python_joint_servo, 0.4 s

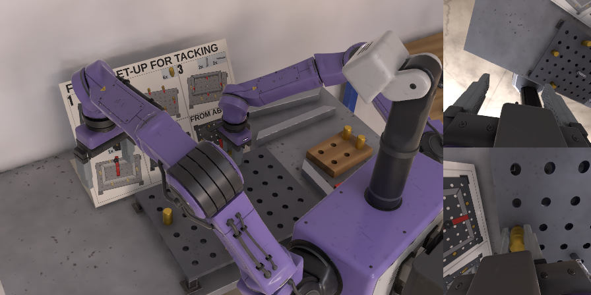R joints 108 28 51 82 91 76 -60, 568 -170 80, 0 0 -100, -99 13 0, 24. L joints 161 18 13 85 8 -96 40, 518 275 376, 0 0 -100, 0 -100 0, 94. Torso joints 747. Base. Camera -244 767 1226, 50 -55 -66, -72 -69 3
right.servo_j([1.881, 0.486, 0.898, 1.433, 1.584, 1.320, -1.048])
right.gripper.move(0.024)
left.servo_j([2.810, 0.309, 0.225, 1.484, 0.138, -1.670, 0.694])
left.gripper.move(0.094)
torso.move(0.747)
base.move(0.000, 0.000, 0.000)

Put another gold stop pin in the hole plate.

right.servo_j([1.853, 0.478, 0.896, 1.418, 1.578, 1.297, -1.039])
right.gripper.move(0.000)
left.servo_j([2.807, 0.307, 0.226, 1.481, 0.139, -1.671, 0.695])
